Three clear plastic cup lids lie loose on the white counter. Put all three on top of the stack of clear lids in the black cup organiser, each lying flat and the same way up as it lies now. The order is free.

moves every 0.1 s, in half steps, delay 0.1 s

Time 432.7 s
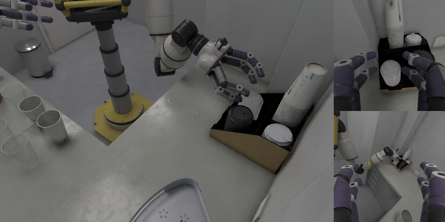C549 R387596446596527508518463409202t529383735i529616735m471616735r471384735e236658483 L581659420575537444436516425087t529557735i529444734m471443734r471557734e495723532

L407510552498500502500i500492500e445524544
L402516543498502502500e439522545
L400520533499504504500e435518546
L399522529497506505500e435516547
L401524525497506505500e437514549
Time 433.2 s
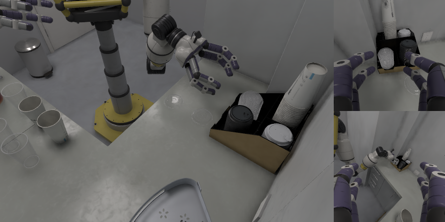C549 R387596446596527508518463409202t529383735i529616735m471616735r471384735e236658483 L556661432572536441433512427103t529564735i529435734m471436734r471564734e480730544

L396528524497508507500e438514555
L396526520497508507500e475514555
L395530518495510507500e503518556
L401534515497510507500e495516556
L404536510497512507500e473510555
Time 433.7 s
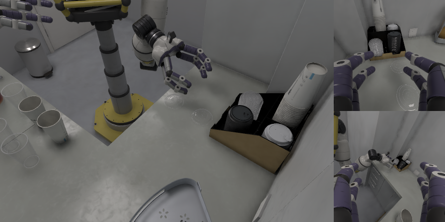C549 R387596446596527508518463409202t529383735i529616735m471616735r471384735e236658483 L529668438566536434428506431103t529564735i529435734m471436734r471564734e471734560

L408534507497510507500e465506557
L424536507497510507500e473506555
L444534503499508506500e486506547
L468526503e495504529
L488510500500504502500e498502512
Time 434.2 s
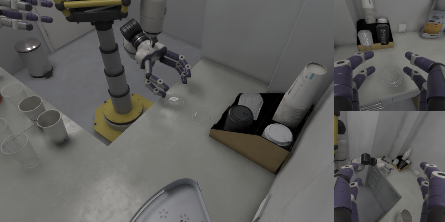C549 R387596446596527508518463409202t529383735i529616735m471616735r471384735e236658483 L508676440559537429423501436104t529564735i529435734m471436734r471564734e465737574

Le500502502
hold
L502502498
L506514489
L512528478
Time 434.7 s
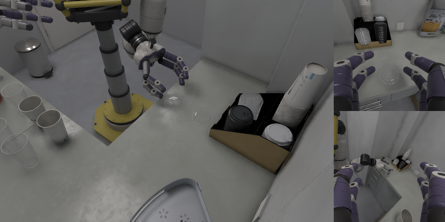C549 R387596446596527508518463409202t529383735i529616735m471616735r471384735e236658483 L506678440558537428422500438104t529564735i529435734m471436734r471565734e465737576

L512538478
L508540487e520506521
L503534493e518506523
L502530498e514504522
L500524500
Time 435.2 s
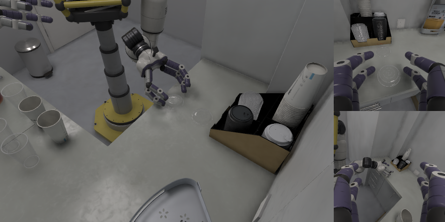C549 R387596446596527508518463409202t529383735i529616735m471616735r471384735e236658483 L509686435558537428422500437104t529564735i529435734m471436734r471565734e468738579

L500520500
hold
hold
hold
Lt500494500i500506500m500506500r500494500
Lt500488500i500512500m500512500r500488500
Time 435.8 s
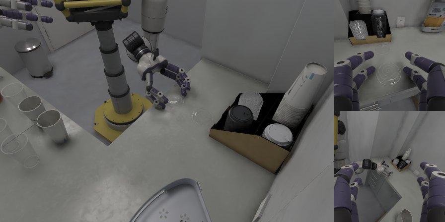C549 R387596446596527508518463409202t529383735i529616735m471616735r471384735e236658483 L509690435558537428422500438104t529564735i529435734m471436734r471565734e469739583

Lt500488500i500512500m500512500r500488500
Lt500489500i500512500m500512500r500488500
Lt500498500i500504500m500503500r500497500
Lt500494499i500508499m500508499r500492499
Lt500499500i500501500m500501500r500498500
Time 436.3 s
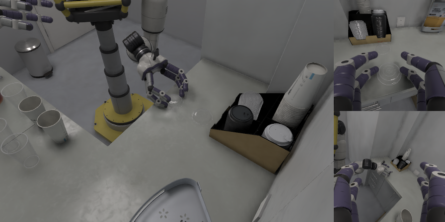C549 R387596446596527508518463409202t529383735i529616735m471616735r471384735e236658483 L509690435558537428422500438075t529550735i529450735m471450734r471551735e469739583

Lt500495499i500505499m500506499r500494499
Lt500495499i500507499m500509499r500491499
Lt500493499i500509498m500511498r500489498
Lt500502501i500498501m500501500r500498500
hold
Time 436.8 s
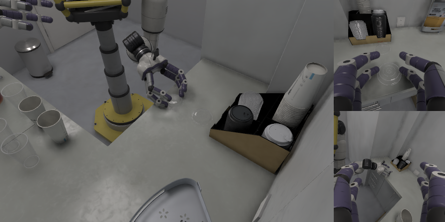C549 R387596446596527508518463409202t529383735i529616735m471616735r471384735e236658483 L509690435558537428422500438060t529543733i529458733m471451734r471549734e469739583

Lm500501501
Lm500503500
Lm500503500r500497500
Lm500504500
L498502498r500496500
L488502490500502500500m500504500
L474502480500506500500
